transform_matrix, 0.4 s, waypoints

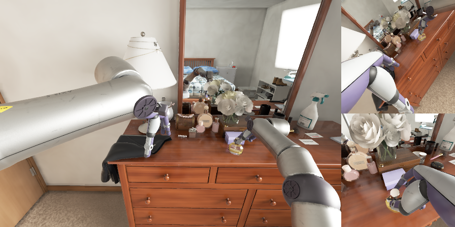R 791 -233 88, 23 51 -83, 87 -49 -6, 6, tips 18 29 137, 24 72 138, 5 31 79, -11 28 71. L 446 127 280, 0 0 -100, -98 22 0, 106, tips 17 12 136, 28 -115 137, 5 -116 138, -18 -116 134. Camera 61 16 561, 89 16 -42, 17 -98 0
right matrix: 0.431 0.872 0.234 0.791 0.707 -0.487 0.513 -0.233 0.561 -0.056 -0.826 0.088; gripper: 0.006; thumb: 0.018 0.029 0.137; index: 0.024 0.072 0.138; middle: 0.005 0.031 0.079; ring: -0.011 0.028 0.071
left matrix: -0.216 -0.976 0.000 0.446 -0.976 0.216 0.000 0.127 0.000 0.000 -1.000 0.280; gripper: 0.106; thumb: 0.017 0.012 0.136; index: 0.028 -0.115 0.137; middle: 0.005 -0.116 0.138; ring: -0.018 -0.116 0.134

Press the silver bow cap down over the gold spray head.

right matrix: 0.433 0.872 0.229 0.787 0.702 -0.485 0.521 -0.234 0.565 -0.065 -0.823 0.088; gripper: 0.000; thumb: 0.024 0.060 0.126; index: 0.022 0.044 0.126; ring: -0.011 0.028 0.070
left matrix: -0.215 -0.977 0.000 0.446 -0.977 0.215 0.000 0.128 0.000 0.000 -1.000 0.280
